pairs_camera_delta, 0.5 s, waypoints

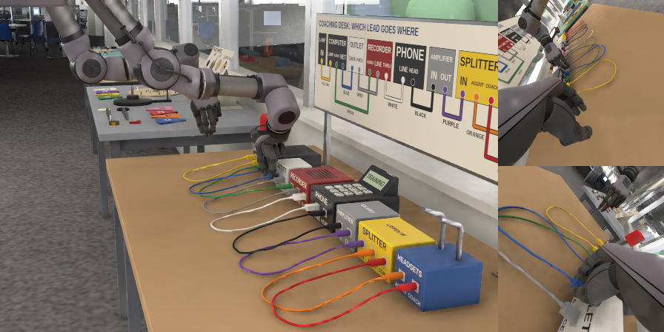R 57 19 1662, 15 94 32, -40 -24 89, 10, tips 17 35 124, 22 60 126, 5 59 125, -12 43 55, -28 40 51. L -138 -111 1947, 13 94 32, -49 -22 84, 29, tips 15 -25 124, 22 -69 126, 5 -69 125, -11 -40 66, -27 -38 60. Base. Camera 1291, 0 -97 -26

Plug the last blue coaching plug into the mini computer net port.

R: position x=+12 y=-4 z=+2 rotation rx=+0.2 ry=-0.8 rz=-1.2 grip=-10 thumb thumb_x=+2 thumb_y=+30 thumb_z=-14 index index_x=-1 index_y=-18 index_z=-7 middle middle_x=+0 middle_y=-15 middle_z=-7 ring ring_x=+0 ring_y=+0 ring_z=+0 little little_x=+0 little_y=-1 little_z=+1 | L: position x=+3 y=-1 z=+0 rotation rx=+0.0 ry=+0.0 rz=-0.1 grip=-1 thumb thumb_x=+0 thumb_y=+0 thumb_z=+0 index index_x=+0 index_y=+0 index_z=+0 ring ring_x=+0 ring_y=+0 ring_z=+0 little little_x=+0 little_y=+0 little_z=-1 | base forward=+0 left=+0 turn_left=+0.0
